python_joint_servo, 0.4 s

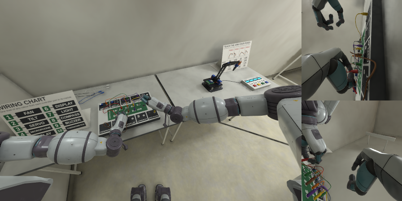R joints 83 43 -118 109 -101 -49 136, 581 55 201, 65 68 -33, -13 53 84, 6, tips 24 39 133, 26 77 135, 9 54 93. L joints 56 57 -103 127 -42 -89 60, 506 249 87, 61 57 -54, -79 50 -37, 0, tips 24 -44 134, 27 -70 136, 9 -56 78. Torso joints 546. Base. Head 0 51. Camera 135 0 739, 63 0 -78, 0 -100 0
right.servo_j([1.443, 0.757, -2.066, 1.899, -1.764, -0.848, 2.377])
right.gripper.move(0.006)
right.move_thumb(0.024, 0.039, 0.133)
right.move_index(0.026, 0.077, 0.135)
right.move_middle(0.009, 0.054, 0.093)
left.servo_j([0.974, 0.990, -1.790, 2.222, -0.730, -1.555, 1.048])
left.gripper.move(0.000)
left.move_thumb(0.024, -0.044, 0.134)
left.move_index(0.027, -0.070, 0.136)
left.move_middle(0.009, -0.056, 0.078)
torso.move(0.546)
base.move(0.000, 0.000, 0.000)
head.move(0.000, 0.888)

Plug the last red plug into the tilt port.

right.servo_j([1.441, 0.757, -2.067, 1.897, -1.765, -0.849, 2.378])
right.move_middle(0.009, 0.054, 0.092)
left.servo_j([0.963, 0.987, -1.808, 2.194, -0.790, -1.563, 1.121])
left.move_thumb(0.025, -0.050, 0.131)
left.move_index(0.028, -0.064, 0.133)
left.move_middle(0.009, -0.055, 0.079)
head.move(-0.001, 0.885)
